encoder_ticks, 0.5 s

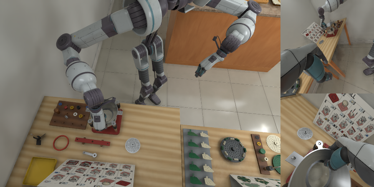R joints -42 46 54 122 54 -80 35, 261 -665 117, -24 19 -95, 72 -62 -31, 0, tips 22 50 153, 34 66 154, 8 66 155. L joints 77 52 -75 133 85 -60 -15, 414 23 225, -2 -2 -100, 2 100 -2, 23, tips 21 -28 153, 22 -88 154, 9 -54 93. Torso joints 544. Base. Camera 663 -740 1113, -37 34 -87, 63 78 3
1570,2567,2663,3435,2659,1137,2446,0,22,50,153,34,66,154,8,66,155,2919,2637,1196,3561,3015,1368,1880,23,21,-28,153,22,-88,154,9,-54,93,544,0,0,2048

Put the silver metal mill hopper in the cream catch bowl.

1575,2566,2646,3425,2651,1148,2445,0,24,73,144,31,56,149,8,55,148,2919,2637,1196,3561,3015,1368,1880,23,21,-28,153,22,-89,154,9,-54,93,544,0,0,2048
